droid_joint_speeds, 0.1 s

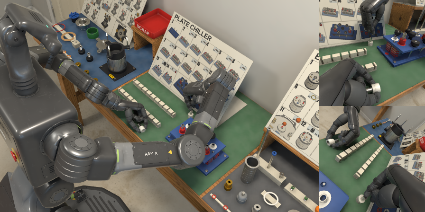R joints 70 20 -52 59 91 -89 -72, 558 -93 67, 0 0 -100, -22 98 0, 0, tips 15 60 116, 22 44 123, 5 41 120, -10 43 56, -22 42 51. L joints 49 40 -83 126 11 -53 105, 366 -24 14, -5 -64 -76, -100 8 0, 6, tips 16 -31 124, 16 -61 125, 7 -44 73, -10 -40 65, -21 -39 59. Torso joints 249. Base. Camera -105 -747 1103, 41 53 -75, 79 -61 0

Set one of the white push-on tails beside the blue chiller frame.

[0.00, 0.00, 0.00, 0.00, 0.00, 0.00, 0.00, 1.00, 0.000, 0.000, 0.000, 0.000, 0.000, 0.000, 0.000, 0.000, 0.000, 0.000, 0.000, 0.000, 0.000, 0.000, 0.000, 0.00, 0.00, 0.00, 0.00, 0.00, 0.00, 0.00, 1.00, 0.000, 0.000, 0.000, 0.000, 0.000, 0.000, 0.001, -0.002, -0.022, 0.000, 0.000, -0.023, 0.004, 0.000, -0.013, 0.000, 0.000, 0.000, 0.00]
